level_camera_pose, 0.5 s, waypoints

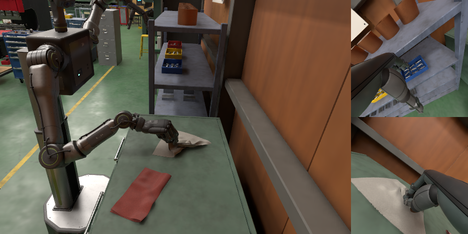R 17 596 881, 57 82 -1, 82 -57 -1, 0, tips 20 46 148, 27 56 148, 9 58 150, -12 51 67, -26 50 61. L -248 210 1700, 0 100 0, -100 0 2, 114, tips 18 13 147, 25 -124 148, 5 -125 149, -15 -125 145, -33 -123 122. Camera 1707, 2 47 88, 100 -5 0
R504649470557582499582443499000t500500500i500500500m500500500r500500500l500500500 L438553675500600500400500502114t500500500i500500500m500500500r500500500l500500500

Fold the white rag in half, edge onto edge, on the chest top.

R504649470557582499582443499037t498480500i501527501m498526499r500496511l502497509 L438552675500600500400500502114
